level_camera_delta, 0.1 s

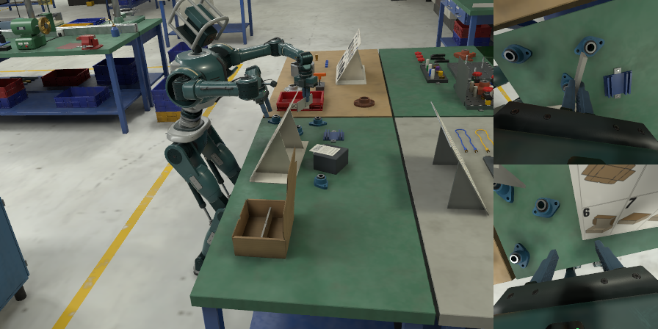R 36 841 2162, 28 96 -6, -23 0 -97, 70. L 235 828 2267, 1 100 0, 80 -1 -60, 5. Base. Camera 986, -4 46 89, 100 8 0

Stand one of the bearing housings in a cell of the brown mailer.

R525507528500497501500 L462487533500518501495 B500500500
